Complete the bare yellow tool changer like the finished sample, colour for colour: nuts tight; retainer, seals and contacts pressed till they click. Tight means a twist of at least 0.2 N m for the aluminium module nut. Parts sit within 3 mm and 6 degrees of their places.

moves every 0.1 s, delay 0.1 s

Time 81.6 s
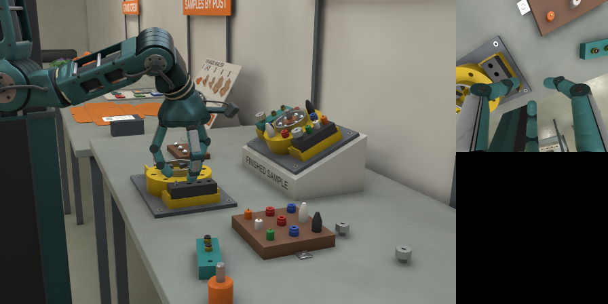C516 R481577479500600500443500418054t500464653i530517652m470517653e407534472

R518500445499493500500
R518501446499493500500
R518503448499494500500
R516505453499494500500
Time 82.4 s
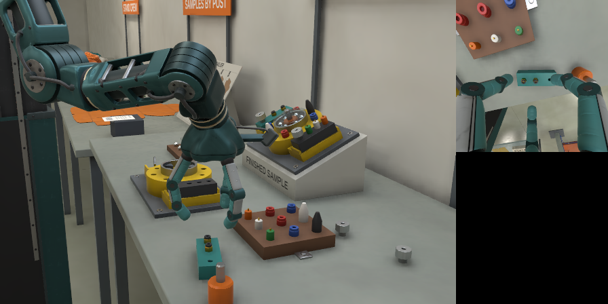C516 R495582438500600500458500409074t500454653i539523652m461522653e431527455

R500507499
hold
hold
hold
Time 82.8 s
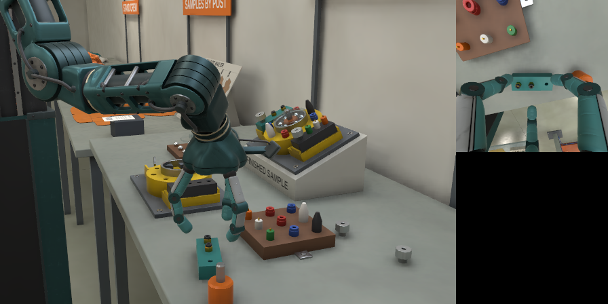C516 R495585437500600500459500409074t500454653i539523652m461522653e431526455

hold
R500508500
R500516501
R500521500
R500522500
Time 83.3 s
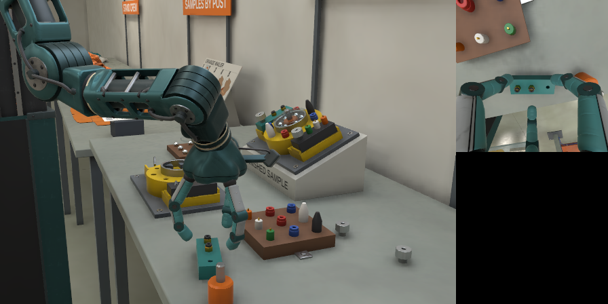C516 R495590437500600500459500409074t500454653i539523652m461522653e431526455

R500518500
R500512500t500503500i498499500m503499500
R500506500t500509500i493496500m507496500
Rt500512500i490494500m511494500
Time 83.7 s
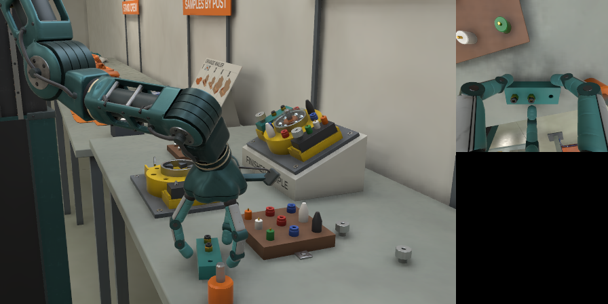C516 R495597437500600500459500409072t500456653i538522652m462522653e432526454

R499501500t500512500i490494500m511494500
Rt500502499i498499499m503498499
R500500500t500505498i493496498m508495497
Rt500512495i485491493m517490492
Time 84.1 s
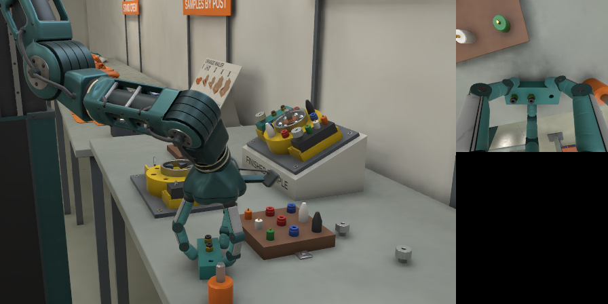C516 R495597437500600500459500409053t500466652i530517652m469518653e432526454

Rt500518493i478487490m523486489
Rt500515495i482489492
hold
Rt500508497
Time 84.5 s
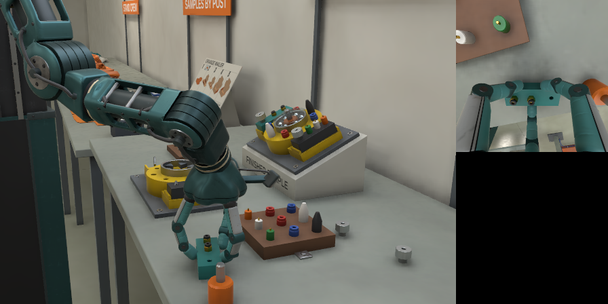C516 R495597437500600500459500409041t500475649i522512649m469518652e432526454

hold
hold
R500488500
R500475500
R500460501
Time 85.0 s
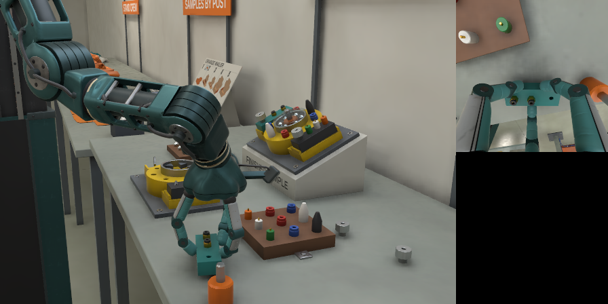C516 R495594437500600500459500409041t500475649i521512649m468518652e432526454

R500448501
R501442500
R500444500
R500452500500503498500
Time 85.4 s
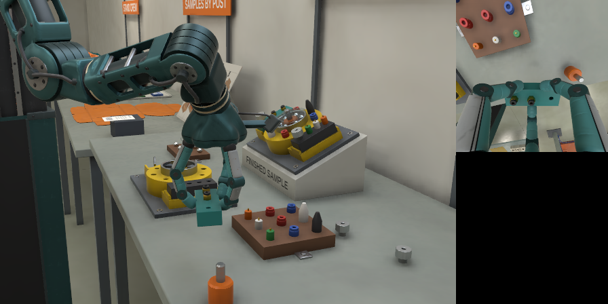C516 R495572437501600500459500409040t500475649i521512649m468518652e432526455

R500462499500505495500
R499473500500504495500
R499482500500503496500
R500491500
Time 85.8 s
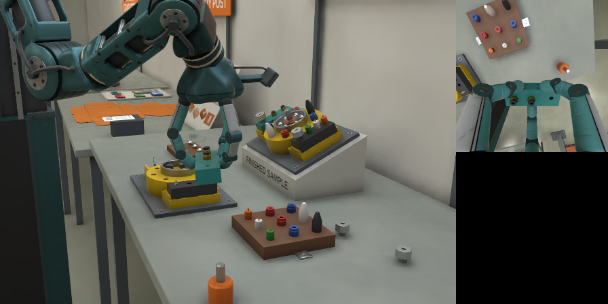C516 R495557437507600499454502411040t500475649i521512649m468518652e432526454

R500497500500501499500
hold
hold
B501500501
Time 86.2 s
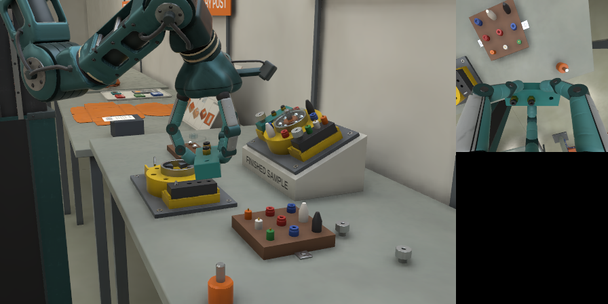C516 R495556437509600499453503412040t500475649i521512649m468518652e431526454

B507500506
B520500516
B534501527
B546501535
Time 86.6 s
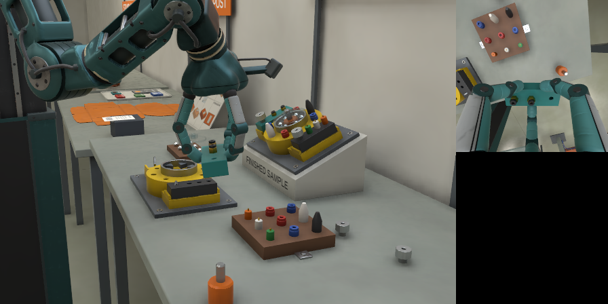C516 R499555437509600499456503410040t500475649i521512649m468518652e434526452

R505502496501500501500 B555502541
B559502546
B560502548
B557502546
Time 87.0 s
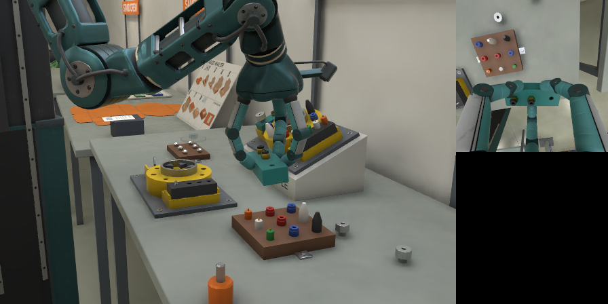C516 R521556431508600501468504405040t500475649i521512649m468518652e452526439

B551502542
B540501533
B528501522
B514500511
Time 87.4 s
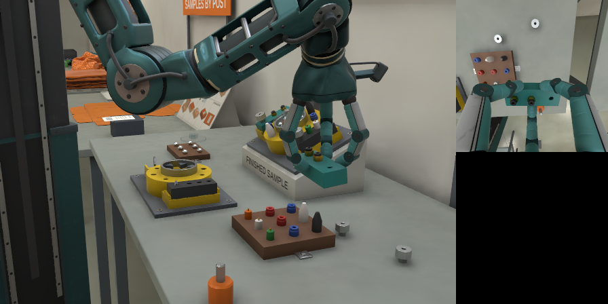C516 R539556430508600502479503402040t500475649i521512649m468518652e470526429

R496497502 B503500506
R495497502 B499500513
B499500527
R500499501 B499500539
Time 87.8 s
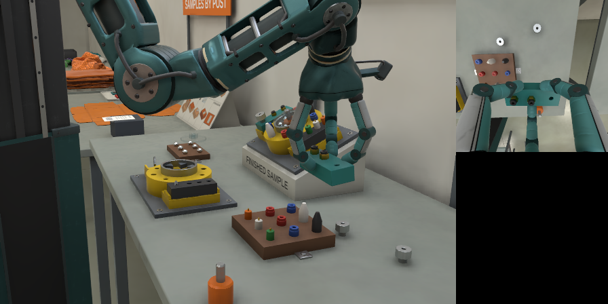C516 R539556433508600502483503402040t500475649i521512649m468518652e474526428

B500500549
B500500558
R500500501 B500500565
B500500571
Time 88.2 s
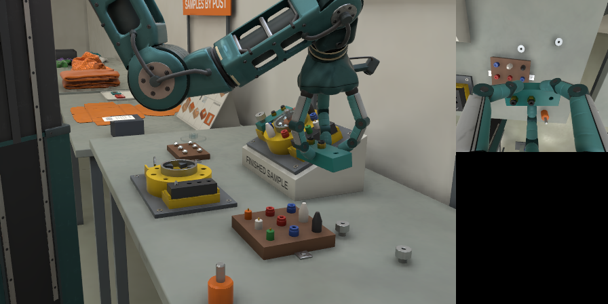C516 R542556451507600503498504400040t500475649i521512649m468518652e476526436

B500500575
B500500578
R501499500 B500500579
R501499500 B500500576
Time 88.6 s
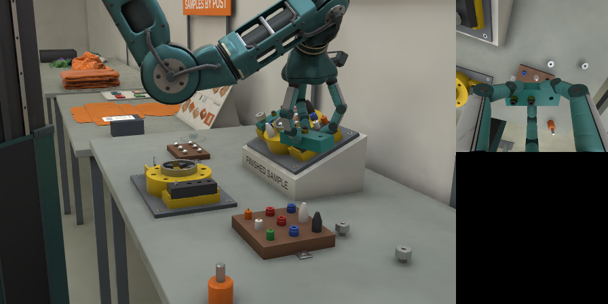C516 R538556478507600505521503402040t500475649i521512649m468518652e478526448

B500500573
B500500567
B500500560
B500500552
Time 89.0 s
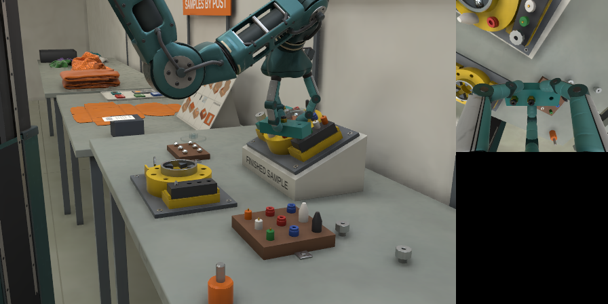C516 R530556502506600506541503409040t500475649i521512649m468518652e477526460

R500499498 B500500542
B500500530
B500500518
hold
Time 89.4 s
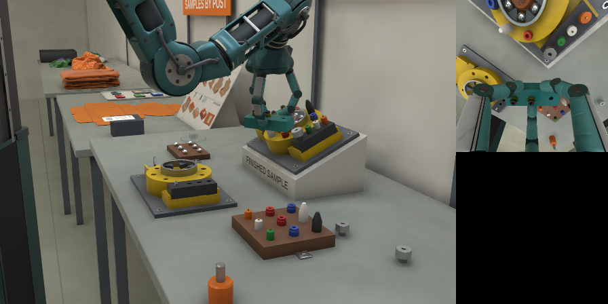C516 R523556514505600507551503414040t500475649i521512649m468518652e476526467

R501499499
hold
R500499499
hold
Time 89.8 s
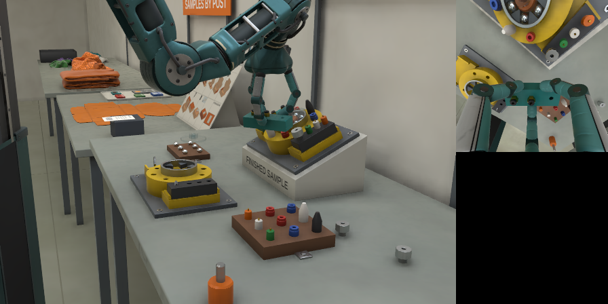C516 R523556514505600507552503414040t500475649i521512649m468518652e476526468

hold
R498499501
R492501505500497500500
R484504511500494499500
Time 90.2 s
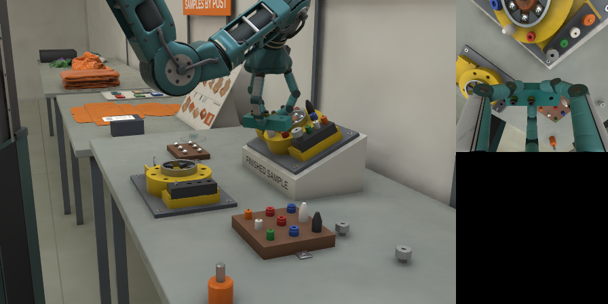C516 R522556515505600507552503415040t500475649i521512649m468518652e475526468

R475506522500488499500
R470507532501482498500
R471507538502477497500
R474507542503474496500
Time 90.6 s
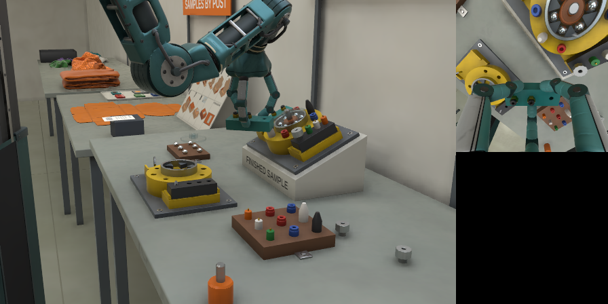C516 R511559525506599509569502428040t500475649i521512649m468518652e471527471

R477507542504473495500
R479506540504473494500
R479505536505473491500
R480504533506472489500
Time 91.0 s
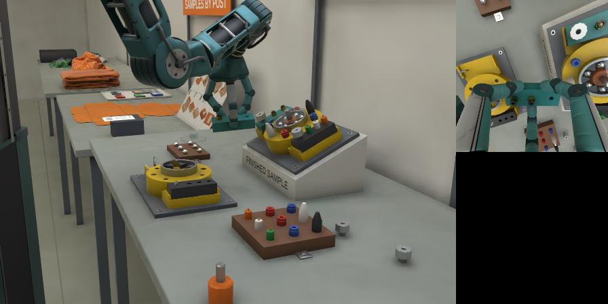C516 R502562544509598517592498461040t500475649i521512649m468518652e470525479

R481505527507472487500
R481505522507473486500
R481505515507473484500
R483504510507473483500
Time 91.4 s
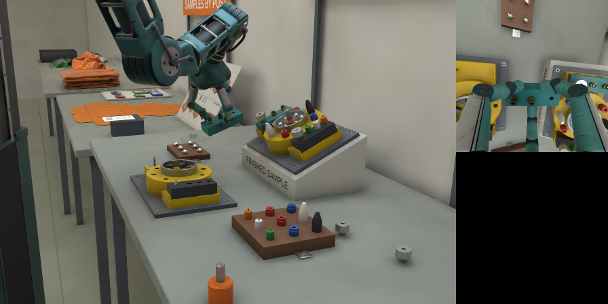C516 R494565556519593532598480500040t500475649i521512649m468518652e466525484

R483504505506472482500
R483504502505472482500
R484504500503472482500
R484503498502472482500
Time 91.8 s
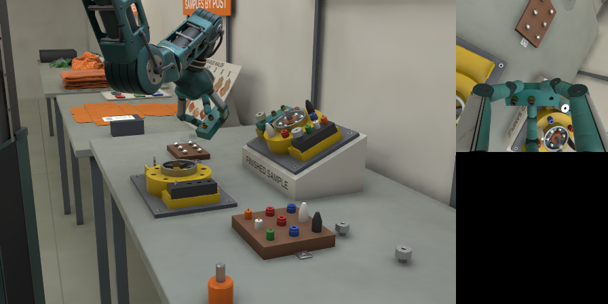C516 R487567558526583549581454536040t500475649i521512649m468518652e458528480

R484503495501472483500
R485503493499472483500
R486503491497472483500
R486503491496472483500
